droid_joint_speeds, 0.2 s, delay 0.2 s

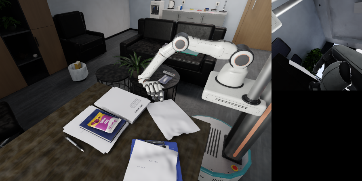R joints -11 76 73 -52 -154 91, 426 300 768, -62 63 -47, -37 30 88, 17, tips 21 39 176, 26 93 178, 5 62 106, -14 57 94, -30 55 85. Torso joints 470. Camera 173 1021 1416, 42 -68 -60, -86 -51 -1

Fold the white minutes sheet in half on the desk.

[-0.01, -0.01, 0.00, 0.01, 0.00, 0.01, 0.87, -0.002, 0.008, 0.001, 0.000, 0.000, 0.000, -0.005, 0.001, -0.002, 0.000, 0.000, 0.000, 0.000, 0.000, 0.000, 0.000]
